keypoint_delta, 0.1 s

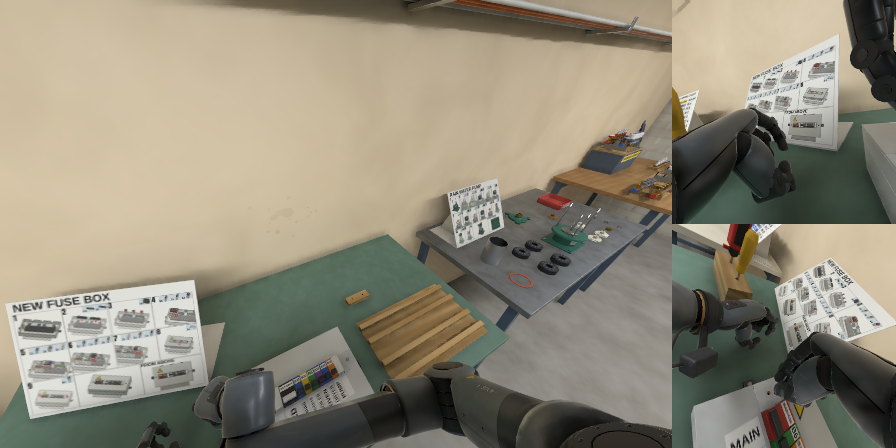R -234 606 158, 0 100 0, -93 0 38, 0, tips 17 39 124, 24 54 124, 6 54 125, -13 41 59. L -371 681 144, -14 74 66, 78 49 -39, 5, tips 18 -31 108, 25 -61 109, 6 -44 74, -13 -40 66. Base. Head -14 34. Camera 1565, 0 56 83, 100 0 0

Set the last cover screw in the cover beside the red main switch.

R501508498501500500501500500t500504499i500498499m500497499r500500500 L500500500497498501504502498t500500500i500500500m500500500r500500500 B500500500 E500500
